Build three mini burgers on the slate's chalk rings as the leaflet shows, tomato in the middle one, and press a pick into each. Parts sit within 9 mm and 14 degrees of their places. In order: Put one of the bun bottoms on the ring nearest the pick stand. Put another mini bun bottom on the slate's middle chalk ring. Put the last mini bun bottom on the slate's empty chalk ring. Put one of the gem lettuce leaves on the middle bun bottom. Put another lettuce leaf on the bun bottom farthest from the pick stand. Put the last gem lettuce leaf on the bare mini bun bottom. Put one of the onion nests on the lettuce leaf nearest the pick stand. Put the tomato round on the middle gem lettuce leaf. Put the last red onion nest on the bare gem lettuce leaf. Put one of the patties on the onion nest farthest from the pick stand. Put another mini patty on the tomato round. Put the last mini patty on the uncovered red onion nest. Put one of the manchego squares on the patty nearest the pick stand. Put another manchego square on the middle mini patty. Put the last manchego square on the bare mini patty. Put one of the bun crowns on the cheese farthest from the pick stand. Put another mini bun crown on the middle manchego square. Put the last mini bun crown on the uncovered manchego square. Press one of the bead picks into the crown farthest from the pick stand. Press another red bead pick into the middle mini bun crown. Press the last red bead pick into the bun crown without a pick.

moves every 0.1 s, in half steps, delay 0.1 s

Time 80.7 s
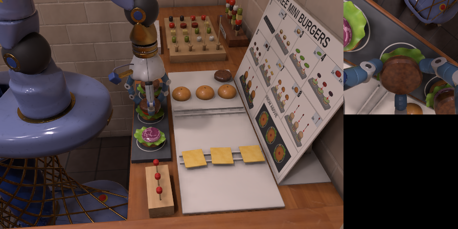C541 R483625406500600500485500599054t500465647i531518647m470517647e422509413

R501480501t500498500i502501500m498501500
R505462506500498500500t500497500i502501500m498501500
R528464526500492500500t500495500i504502500m495503500
R556480547500488500500
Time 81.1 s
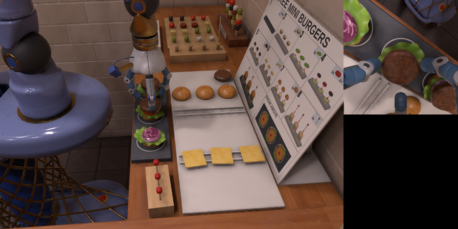C541 R486619408500600500482500598060t500461647i533519647m467519647e420508414

R570496558500486500500
R575504562500484500500
R576508564501484499500
R577510565501486499500
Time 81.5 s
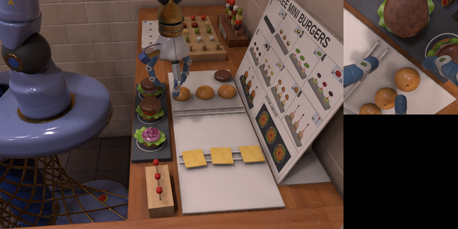C541 R500619420500600500472500596066t500459647i535520647m464521647e431511413

R577510565501486499500
R576510566501484499500
R576510566500484497500
R577510565500486497500e567540526
